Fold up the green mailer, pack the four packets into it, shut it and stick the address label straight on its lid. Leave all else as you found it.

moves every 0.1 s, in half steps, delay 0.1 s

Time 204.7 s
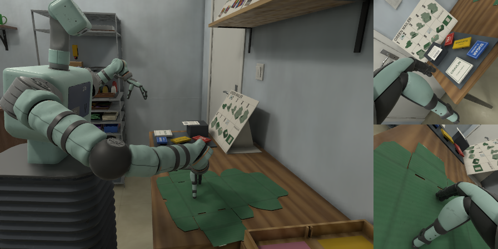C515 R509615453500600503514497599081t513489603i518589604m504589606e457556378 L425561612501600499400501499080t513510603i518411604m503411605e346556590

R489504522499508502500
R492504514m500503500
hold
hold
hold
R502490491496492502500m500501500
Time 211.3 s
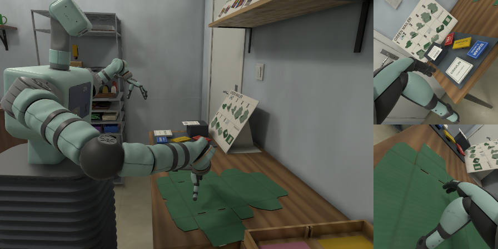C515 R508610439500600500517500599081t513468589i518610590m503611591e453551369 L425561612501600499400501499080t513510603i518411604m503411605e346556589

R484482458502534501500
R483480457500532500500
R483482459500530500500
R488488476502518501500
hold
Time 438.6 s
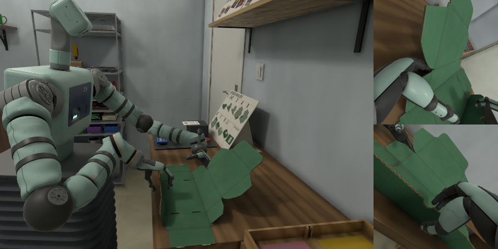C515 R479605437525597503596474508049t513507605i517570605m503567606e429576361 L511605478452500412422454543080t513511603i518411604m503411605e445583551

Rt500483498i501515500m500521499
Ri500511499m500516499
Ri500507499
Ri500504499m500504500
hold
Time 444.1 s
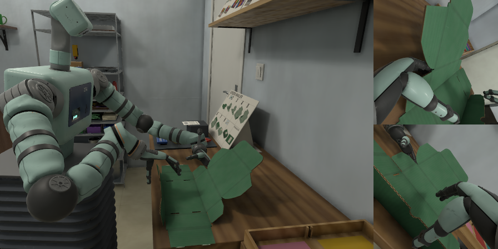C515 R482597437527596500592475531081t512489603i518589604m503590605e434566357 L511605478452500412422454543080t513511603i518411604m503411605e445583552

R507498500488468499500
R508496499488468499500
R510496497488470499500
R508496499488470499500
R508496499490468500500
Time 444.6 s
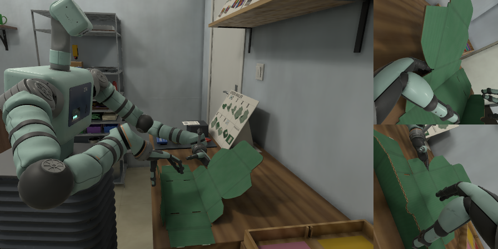C515 R485596437528596497578479559081t512489603i518589604m503590605e435556353 L511605478452500412422454543080t513511603i518411604m503411605e445583552

R508496499490468500500e509458492
R509496502488470499500
R509496502487470500500
R507496500487470500500
R507498500488468499500
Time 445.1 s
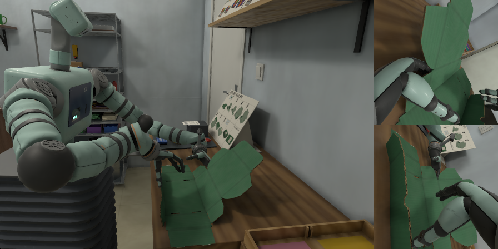C515 R488596437530595494554488583081t512489603i518589604m503590605e437546351 L511605478452500412422454543080t513511603i518411604m503411605e445583552

R508500499488468499500
R507504500491470496500
R504510501493470490500
R502514501493470490500
R500516500493470490500
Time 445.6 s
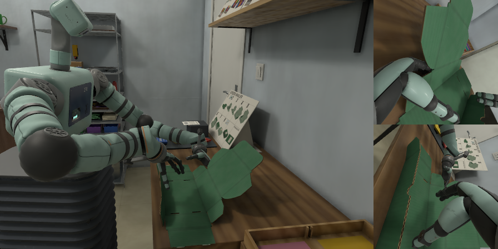C515 R490599437537593496530492595081t512489603i518589604m503590605e439542351 L511605478452500412422454543080t513511603i518411604m503411605e445583552

R503516500494468488500
R503516500494468488500
R503516500493470490500
R501516498493470490500
R501516498493468490500
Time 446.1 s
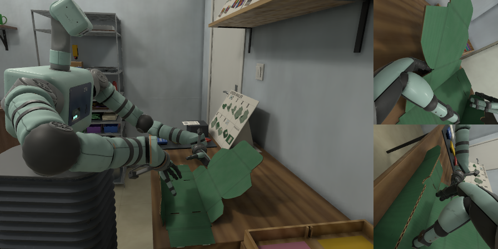C515 R492604437547588503499497600081t512489603i518589604m503590605e440539352 L511605478452500412422454543080t513511603i518411604m503411605e445583552

R503516500493470490500
R502520501495482494500
R499524502
R496528502
R496528502
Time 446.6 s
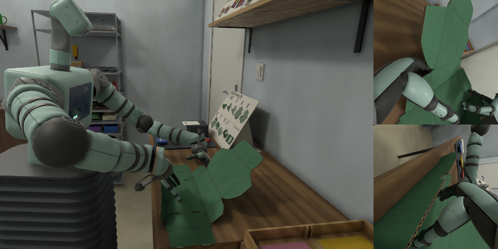C515 R493611437551586507485501599081t512489603i518589604m503590605e443539354 L511605478452500412422454543080t513511603i518411604m503411605e445583552

R497520500
R497512500
R497510500
R497508500
R497506500
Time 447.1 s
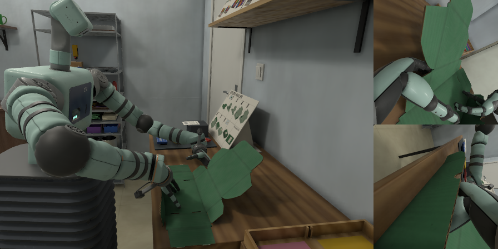C515 R492615437551586508485500599081t512489603i516589604m503590605e443542355 L511605478452500412422454543080t513511603i518410604m503411605e445583552

Ri502500500
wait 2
Ri504500500
Rt501500500
hold
Rt501501500i505501500
hold
Ri506501500
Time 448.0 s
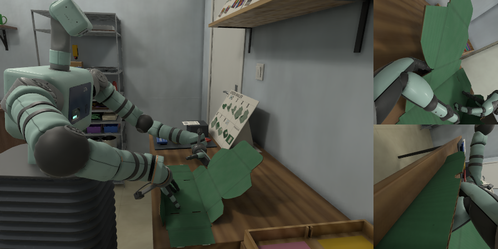C515 R492615437551586508485499599081t513490603i516589604m503590605e443542355 L511605478452500412422454543080t513511603i518410604m503411605e445583552

Ri506501500
hold
Ri506500500
hold
Ri506500500
hold
Ri507500500
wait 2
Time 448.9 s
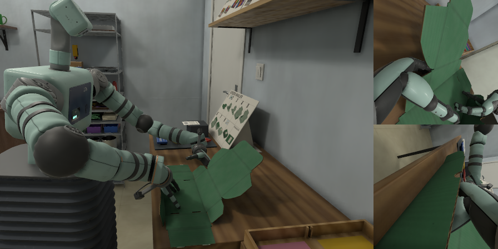C515 R492615437551586509486499599081t513490603i518590604m503590605e443542355 L511605478452500412422454543080t513511603i518410604m503411605e445583552

hold
hold
Ri507499500
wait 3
Rt500499500i506498501
hold
Ri506496501
Ri506495501
Ri506494502
Ri506491503
Ri505489503
R498508499 L494496498503498500500
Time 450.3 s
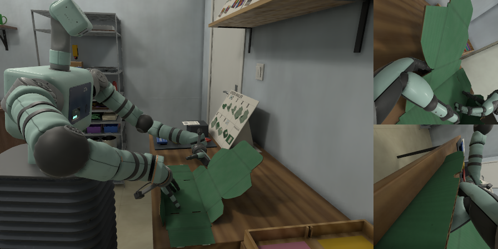C515 R492615437551586509486498599081t513489603i518588604m503590605e443542355 L511605478452500412422454543080t513511603i518410604m503411605e445583552

R497512498i505489503 L488496496507496498500
Ri505488503 L484492495512496494500
Ri505487503 L484488495513496493500
Ri506486503 L487488497509500492500i499502501
L486490499503504490500i499503501
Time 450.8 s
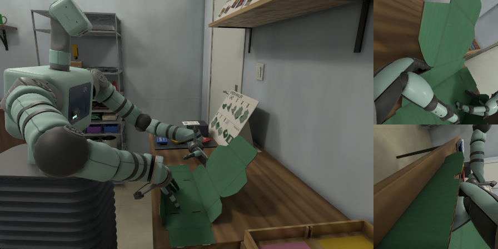C515 R492615438551586509485498599081t513489603i517587605m503590605e443542355 L507604477455510411418455536080t513511603i518408603m503411605e442583557

L487492500498508489500
L487492500496510489500i499505501
L487494500496510489500
L486496499497510488500
L487496500495510486500i500505501
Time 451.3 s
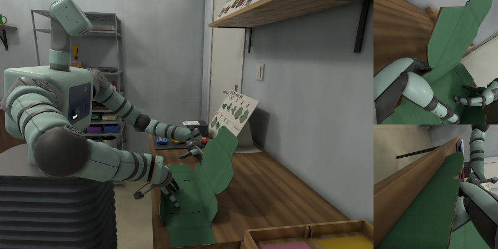C515 R492615438551586510485497599081t513489603i517586605m503590605e443542355 L504603477449514415417465544080t513511603i517410603m503410605e441584557

L487494500497510488500i500507502
Ri507487502 L488496499498510489500i500508502
L488498499497510488500i500510503
L487498500498510486500i500511503
L487498500500508487500i500512503
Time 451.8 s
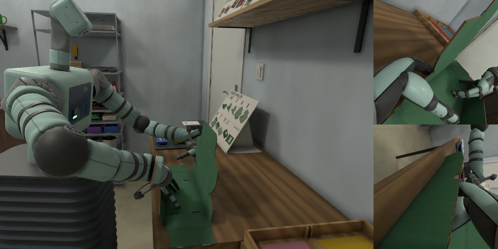C515 R492615438551586510485497599081t513489603i517586605m503590605e443542355 L501603477444518419418477552080t513511603i517413604m503410605e440585556

L489498502500508490500i500513503
Ri506487503 L490498503500508490500
L490500503498508489500
L492502501500508490500i501508501
L490500500500508490500
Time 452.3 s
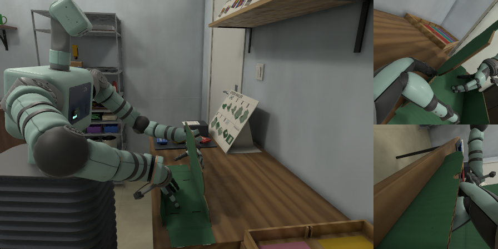C515 R492615438551586510485497599081t513489603i518587605m503590605e443542355 L499603478441524423420485558080t513510603i518419606m503411605e440586556

R501512496 L490500500501508488500i500507501
L490500500503508490500i500507501
L493500500503508490500i500508501
L493500500503508490500
L490500500503508490500
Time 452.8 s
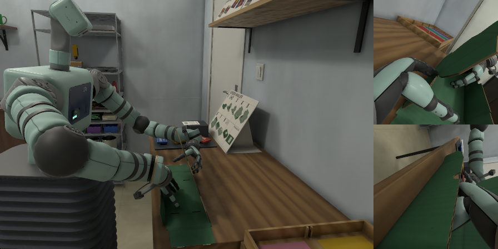C515 R492615438550586510485497599081t513489603i518586605m503590605e443542355 L497604478438532428423492563080t513510603i518420606m503411605e441585555

L490500500503508490500i500506501
L493502500503508490500
L493502500503508490500i499506501
L490500500506508489500
Li499507501
